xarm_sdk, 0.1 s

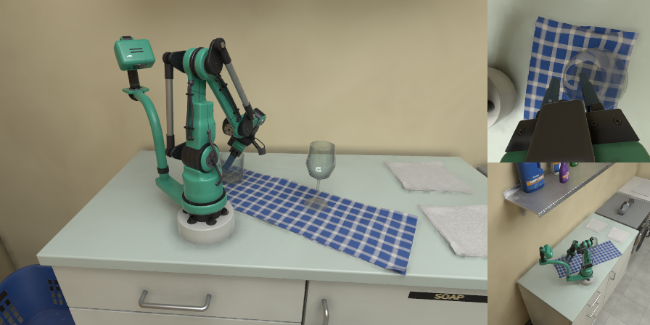R 176 130 78, -29 41 -87, 82 58 0, 32. Camera -315 -536 484, 57 69 -44, 77 -64 -2
arm.set_servo_cartesian([175.6, 130.2, 78.2, 179.9, -30.1, 125.2])
arm.set_gripper_position(355)

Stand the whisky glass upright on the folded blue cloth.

arm.set_servo_cartesian([181.8, 123.6, 104.2, 180.1, -29.9, 124.9])
